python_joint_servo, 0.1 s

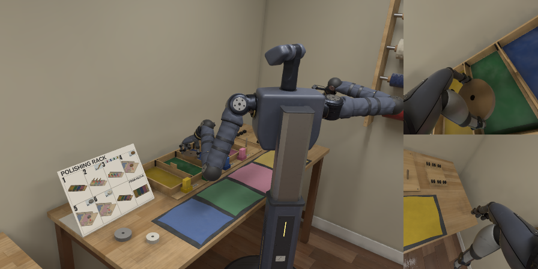R joints 100 88 -88 137 -109 74 -129, 421 -321 357, 0 0 -100, 100 0 0, 96, tips 15 -12 123, 21 106 124, 4 106 125, -13 107 122, -28 104 102. L joints -26 20 22 137 -1 -92 50, 311 431 135, 0 0 -100, -54 -84 0, 85, tips 15 3 125, 24 -98 127, 6 -95 126, -10 -43 56, -22 -42 50. Torso joints 802. Base. Camera -1539 505 1009, 92 -7 -38, -6 -100 4
right.servo_j([1.745, 1.539, -1.531, 2.385, -1.904, 1.291, -2.249])
right.gripper.move(0.096)
right.move_thumb(0.015, -0.012, 0.123)
right.move_index(0.021, 0.106, 0.124)
right.move_middle(0.004, 0.106, 0.125)
right.move_ring(-0.013, 0.107, 0.122)
right.move_little(-0.028, 0.104, 0.102)
left.servo_j([-0.454, 0.346, 0.382, 2.396, -0.024, -1.614, 0.874])
left.gripper.move(0.085)
left.move_thumb(0.015, 0.003, 0.125)
left.move_index(0.024, -0.098, 0.127)
left.move_middle(0.006, -0.095, 0.126)
left.move_ring(-0.010, -0.043, 0.056)
left.move_little(-0.022, -0.042, 0.050)
torso.move(0.802)
base.move(0.000, 0.000, 0.000)

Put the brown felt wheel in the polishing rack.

right.servo_j([1.745, 1.539, -1.531, 2.383, -1.903, 1.290, -2.250])
left.servo_j([-0.327, 0.371, 0.232, 2.348, -0.066, -1.648, 0.876])
left.gripper.move(0.070)
left.move_thumb(0.015, -0.021, 0.126)
left.move_index(0.023, -0.092, 0.128)
left.move_middle(0.006, -0.082, 0.125)
